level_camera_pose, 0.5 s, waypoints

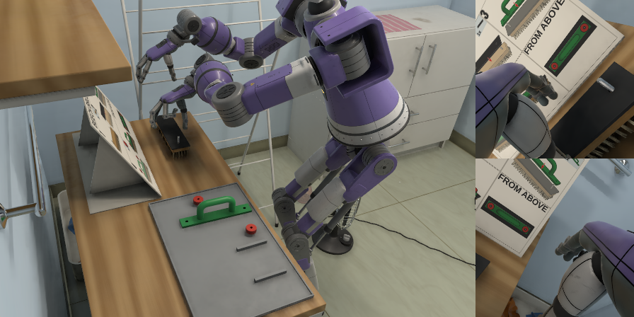R -251 654 1389, -10 99 -4, -92 -10 -39, 96, tips 15 -12 123, 21 106 124, 4 106 125, -13 107 122. L -190 729 1207, -8 93 -37, 92 21 33, 88, tips 15 5 124, 24 -98 126, 6 -98 125, -10 -40 66. Base. Camera 791, 2 58 82, 100 -4 0
R437664597490599496408490461096t500500500i500500500m500500500r500500500 L453682552492593463592521533088t500500500i500500500m500500500r500500500 B500500500

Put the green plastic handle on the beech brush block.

L455668546490593465595519525064t500487500i500512500m500514500
